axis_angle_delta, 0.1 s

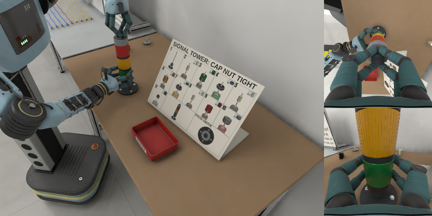R 436 109 96, 47 88 0, 88 -47 0, 49, tips 19 -32 130, 19 33 131, -19 33 131, -19 -32 131. L 437 109 294, 0 0 -100, 74 67 0, 2, tips 19 8 130, 19 -10 131, -19 -8 130, -19 8 130. Base. Camera 724 -710 691, -10 71 -70, 99 14 0

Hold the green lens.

right position: 0.0 -0.1 0.0; rotation: 0.89 0.40 -0.21 0.1; gripper: 3.4; thumb: 0.0 3.4 -1.3; index: 0.0 -5.0 -2.6; middle: 0.0 -5.0 -2.6; ring: 0.0 4.9 -2.6
left position: -0.1 0.1 0.0; rotation: 0.00 0.01 1.00 37.5; gripper: 0.0; thumb: 0.0 -0.2 0.0; index: 0.0 0.4 -0.1; middle: 0.0 0.2 -0.1; ring: 0.0 -0.2 -0.1
base: 0.0 0.0 0.0
